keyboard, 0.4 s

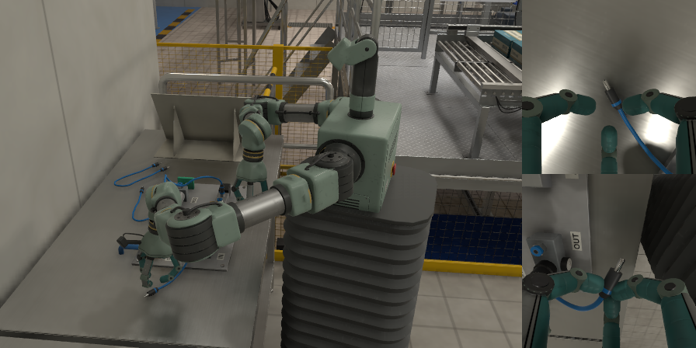R -32 783 1306, -7 99 -13, 84 -1 -55, 7, tips 0 -14 133, 4 8 132, -8 8 131. L -282 870 1061, -17 97 -17, -72 0 69, 32, tips 0 24 133, 21 -12 133, -21 -12 133. Base. Camera 912, 0 46 89, 100 0 0

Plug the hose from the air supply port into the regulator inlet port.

R> x1 L> a1 f17
